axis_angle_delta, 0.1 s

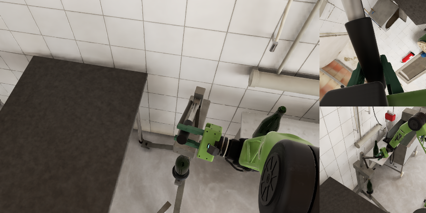R 774 149 561, 17 99 0, -55 10 -83, 34. Base. Camera 383 136 1342, 52 9 -85, 17 -99 0

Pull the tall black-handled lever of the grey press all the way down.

position: 0.1 0.0 -0.2; rotation: -0.91 -0.33 0.24 0.3; gripper: 0.0
base: 0.0 0.0 0.0
